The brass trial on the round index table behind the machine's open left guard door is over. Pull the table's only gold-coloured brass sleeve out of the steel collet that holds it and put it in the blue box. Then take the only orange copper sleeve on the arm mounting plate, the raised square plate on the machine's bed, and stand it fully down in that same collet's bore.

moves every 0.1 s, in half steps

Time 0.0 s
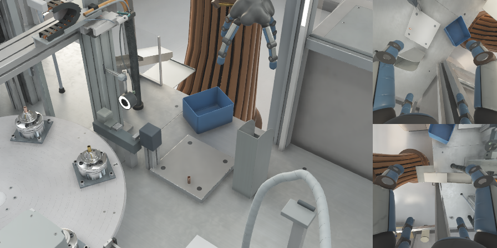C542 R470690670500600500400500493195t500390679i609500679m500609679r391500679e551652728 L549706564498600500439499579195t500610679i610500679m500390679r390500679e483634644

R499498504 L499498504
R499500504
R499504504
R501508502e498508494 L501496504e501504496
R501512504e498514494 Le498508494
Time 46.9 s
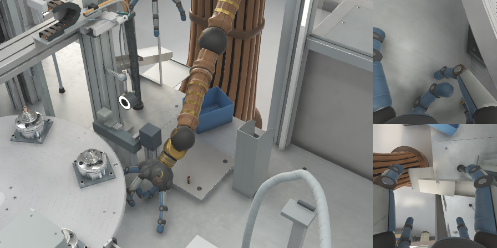C542 R470740670500600500400500493195t500390679i609500679m500609679r391500679e556712713 L456818498441568456446426459000t500510668i640500660m500526614r361500661e525738625

Lr500495500
Lr498497499
hold
Lr498499499
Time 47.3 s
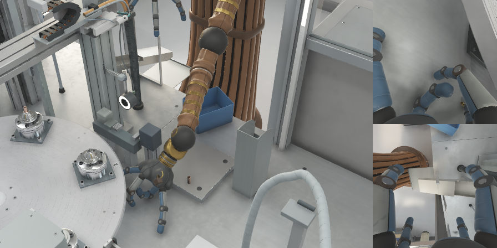C542 R470740670500600500400500493195t500390679i609500679m500609679r391500679e555712713 L456818498441568456447426458000t500510668i640500660m500526614r358498659e526738625

Lr500501500
Lr502502501
Lr502503501
Lr502502501
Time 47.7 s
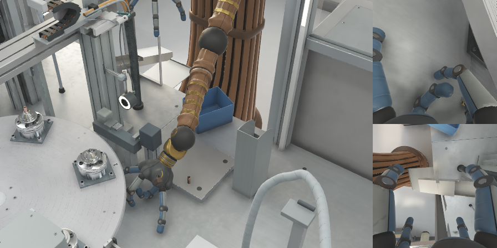C542 R470740670500600500400500493195t500390679i609500679m500609679r391500679e555712713 L456819498441568456446426459000t500510668i640500660m500526614r360502660e525738625

Lr502500501
Lr502498501
Lr501496500
Lr499495499
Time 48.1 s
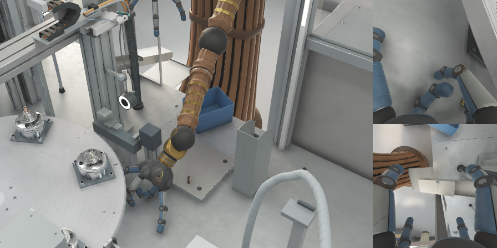C542 R470740670500600500400500493195t500390679i609500679m500609679r391500679e556712713 L456818498441568456446426459000t500510668i640500660m500526614r362501661e525738625

L503494503r498495499
L504490505497498497500
L502484506496494495500r498498499
L500480506496494495500r499501499
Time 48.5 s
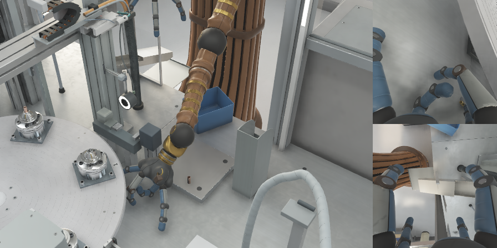C542 R470740670500600500400500493195t500390679i609500679m500609679r391500679e556712713 L456816499443568454446427458000t500510668i640500660m500526614r359497660e525740628

L498486507496494495500r500503500
L500496506496492495500
L499502504496494495500
L504504505499496496500
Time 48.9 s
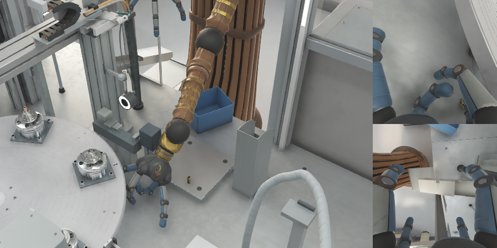C542 R470740670500600500400500493195t500390679i609500679m500609679r391500679e556712713 L457816499448570450445428457000t500510668i640500660m500526614r359500660e523743632

L504502501r501500500
L505500496r502500501
L510498491r502499501
L513498486r500498500
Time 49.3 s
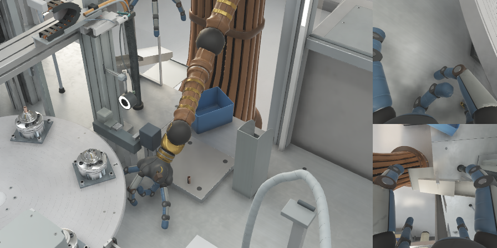C542 R470740670500600500400500493195t500390679i609500679m500609679r391500679e556712713 L458817497448570450446429456000t500510668i640500660m500526614r361501661e523742630

L514496484r500497500
L514496484r499496499
L515496486r498497499
L513496486
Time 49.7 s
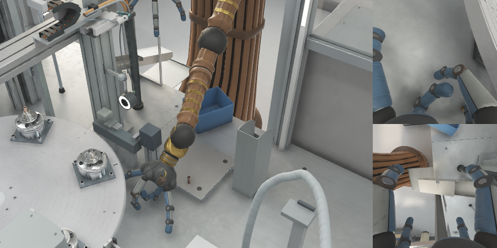C542 R470740670500600500400500493195t500390679i609500679m500609679r391500679e556712713 L461817493448570450445429456000t500510668i640500660m500526614r359498660e525738626

L514496484r498500499
L514496484r501502501
L509494489
L509496495
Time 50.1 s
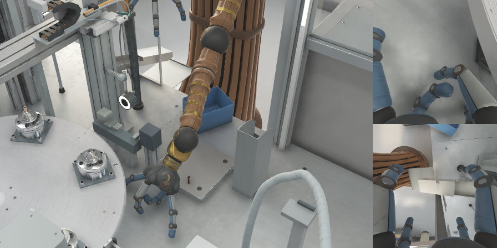C542 R470740670500600500400500493195t500390679i609500679m500609679r391500679e556712713 L464817489449570450445429457000t500510668i640500660m500526614r359499660e527734621

L504492499
L501488502
L499488504
L501490504
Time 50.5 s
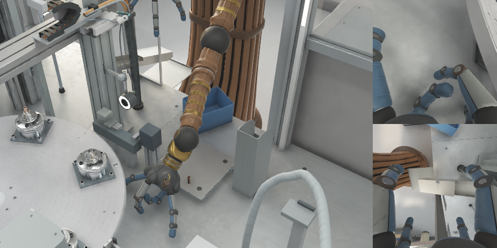C542 R470740670500600500400500493195t500390679i609500679m500609679r391500679e556712713 L464816489449570450445429457000t500510668i640500660m500526614r359500660e527734620

L501492504
hold
L500494506
hold
